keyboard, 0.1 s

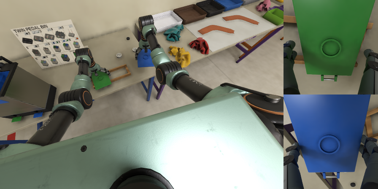R 28 547 572, 2 100 0, -100 2 -8, 126, tips 0 -76 145, 12 69 146, -12 68 146. L -345 652 455, 0 100 0, -89 0 -45, 126, tips 0 82 141, 12 -81 143, -12 -82 142. Base. Camera 694, 0 91 41, 100 0 0

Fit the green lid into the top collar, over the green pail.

R> x14 L> f2
